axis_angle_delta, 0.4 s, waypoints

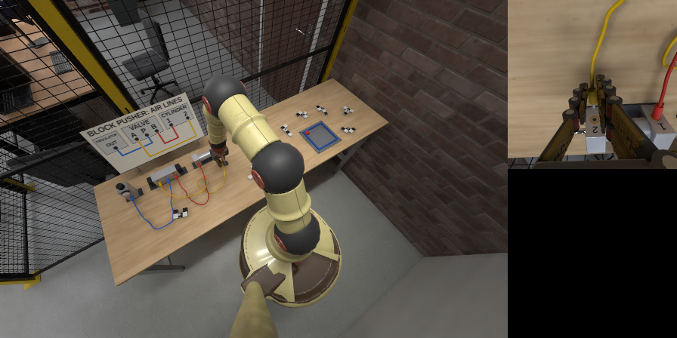R 611 -8 59, 18 0 -98, 6 100 1, 13. Base. Camera 33 155 1035, 38 -27 -88, -57 -82 0

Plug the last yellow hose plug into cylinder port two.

position: 1.3 -0.1 -0.3; rotation: -0.17 -0.92 0.36 0.4; gripper: 0.6
base: 0.0 0.0 0.0
